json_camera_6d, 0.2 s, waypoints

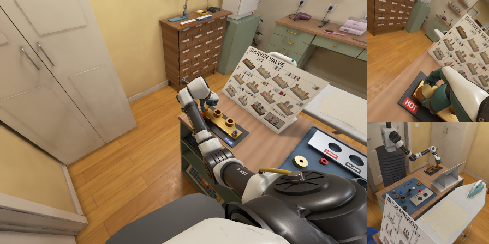R 121 -80 808, -1 64 77, 68 -56 47, 27, tips 13 24 124, 25 67 126, 6 66 125, -10 42 56, -22 41 51. Base. Head -25 50. Camera 643, 0 -63 -77
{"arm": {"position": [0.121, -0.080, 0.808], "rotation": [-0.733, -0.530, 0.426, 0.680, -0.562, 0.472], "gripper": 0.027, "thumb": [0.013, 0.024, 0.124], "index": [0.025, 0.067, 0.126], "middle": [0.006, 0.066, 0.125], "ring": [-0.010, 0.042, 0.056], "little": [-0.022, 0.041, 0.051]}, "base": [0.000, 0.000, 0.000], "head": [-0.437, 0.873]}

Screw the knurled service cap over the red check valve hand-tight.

{"arm": {"position": [0.119, -0.081, 0.809], "rotation": [-0.287, -0.741, 0.607, 0.958, -0.220, 0.184], "gripper": 0.012, "thumb": [0.020, 0.056, 0.113], "index": [0.022, 0.049, 0.120], "middle": [0.005, 0.051, 0.119], "ring": [-0.010, 0.043, 0.056], "little": [-0.021, 0.041, 0.051]}, "base": [0.000, 0.000, 0.000], "head": [-0.435, 0.873]}
